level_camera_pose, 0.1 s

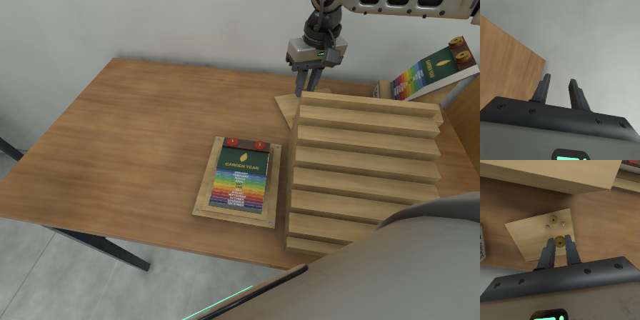R 160 348 456, 0 100 0, -97 0 -24, 20. L -461 251 306, -24 23 94, -5 -97 22, 36. Base. Head -23 55. Camera 445, 0 82 57, 100 0 0
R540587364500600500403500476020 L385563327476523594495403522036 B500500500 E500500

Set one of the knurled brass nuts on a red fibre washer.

R527587355500600500409500458000
